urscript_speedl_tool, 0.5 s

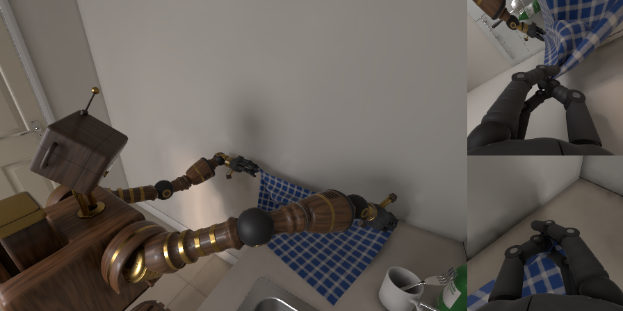R 549 593 620, 78 55 30, 30 10 -95, 0, tips 0 1 142, 23 -12 140, 0 12 151, -23 -11 140. L 99 587 979, 81 0 -59, 32 84 44, 0, tips 0 -2 141, 23 13 140, 0 -13 150, -23 12 140. Camera 1569, -1 45 89, 100 2 0

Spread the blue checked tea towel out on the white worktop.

speedl(in_tool([-0.034, -0.012, 0.052, 0.02, 0.06, -0.09]), a=5) # right
rq_move(255) # right
set_thumb([0.000, 0.000, 0.000]) # right
set_index([0.000, 0.000, 0.000]) # right
set_middle([0.000, 0.000, 0.000]) # right
set_ring([0.000, 0.000, 0.000]) # right
speedl(in_tool([0.000, 0.006, 0.000, -0.01, 0.00, -0.07]), a=5) # left
rq_move(255) # left
set_thumb([0.000, 0.000, 0.000]) # left
set_index([0.000, 0.000, 0.000]) # left
set_middle([0.000, 0.000, 0.000]) # left
set_ring([0.000, 0.000, 0.000]) # left
